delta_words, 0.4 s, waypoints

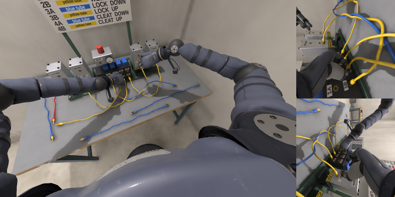R -26 413 493, -36 71 61, -86 1 -52, 13, tips 15 27 124, 15 66 125, 6 44 74, -10 40 66, -21 39 59. L -215 544 482, -31 74 60, -88 0 -47, 1, tips 20 -36 124, 20 -58 124, 6 -45 63, -10 -43 56, -22 -42 51. Base. Camera 601, 0 85 53, 100 0 0

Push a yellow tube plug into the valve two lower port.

R right 0 open 1t500500500i500500500m500500500r500500500l500500500 L left 4 down 1 away 5 tipaway 0 close 1t503479492i500519491m500500500r499500500l501501500 B500500500
